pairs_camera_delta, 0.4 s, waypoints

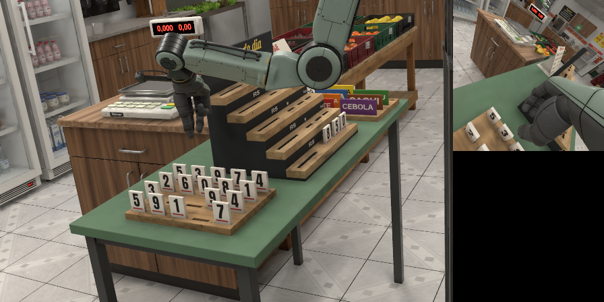R -90 -59 1565, 12 94 32, 21 -34 92, 28, tips 20 33 149, 31 80 150, 8 80 150, -13 48 80. Base. Camera 1391, -13 -94 -32

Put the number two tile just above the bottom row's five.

position x=-73 y=+86 z=+7 rotation rx=+1.6 ry=+16.4 rz=+5.2 grip=+1 thumb thumb_x=+0 thumb_y=+0 thumb_z=+0 index index_x=+0 index_y=+0 index_z=+0 middle middle_x=+0 middle_y=+0 middle_z=+0 ring ring_x=+0 ring_y=+0 ring_z=+0
